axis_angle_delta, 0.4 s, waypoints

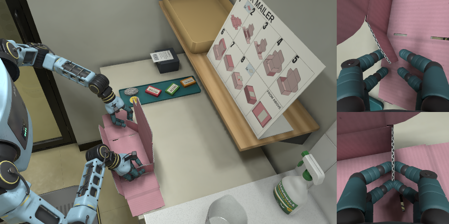R 454 -94 827, 65 -9 -76, -13 -99 0, 0, tips 19 -6 127, 19 6 128, -19 5 128, -19 -4 127. L 459 162 842, 39 -37 -84, -92 -21 -34, 20, tips 18 18 130, 19 -18 130, -19 -16 130, -19 16 129. Base. Camera 340 -638 1906, 24 58 -78, 95 -31 6

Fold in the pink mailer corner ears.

right position: 0.1 -0.1 -1.2; rotation: -0.20 0.94 0.26 1.0; thumb: 0.0 1.4 -0.8; index: 0.0 -2.6 -1.7; middle: 0.0 -2.4 -1.6; ring: 0.0 2.3 -1.5
left position: -0.7 -6.6 -0.1; rotation: 0.07 -0.88 0.47 4.4; gripper: 2.7; thumb: 0.0 0.4 0.1; index: 0.0 -0.2 0.1; middle: 0.0 -0.5 0.1; ring: 0.0 0.4 0.1
base: 0.0 0.0 0.1
